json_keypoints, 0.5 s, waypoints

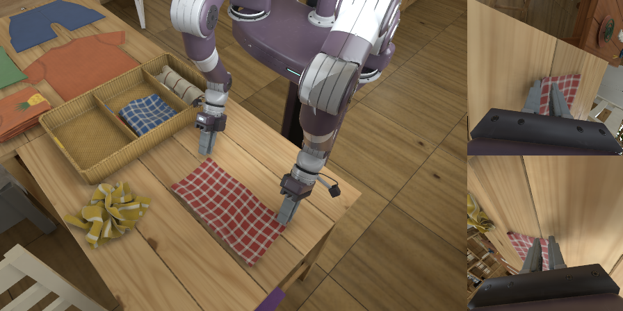R 372 -64 31, 53 24 -81, -84 -1 -55, 16. L 369 270 32, 59 15 -80, 80 0 59, 21. Base. Camera 743 462 831, -42 -44 -79, -72 69 -1
{"right": {"points": [308.8, -92.6, 128.7, 387.4, -63.6, 40.9, 356.9, -64.0, 21.0]}, "left": {"points": [298.0, 251.9, 127.1, 384.9, 269.8, 43.8, 352.1, 269.7, 19.5]}, "base": [0.0, 0.0, 0.000]}

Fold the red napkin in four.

{"right": {"points": [299.2, -113.8, 182.5, 383.2, -84.7, 98.2, 341.6, -85.3, 71.2]}, "left": {"points": [285.9, 249.5, 178.8, 376.4, 267.3, 98.1, 336.3, 267.3, 68.6]}, "base": [0.2, 0.0, 0.000]}
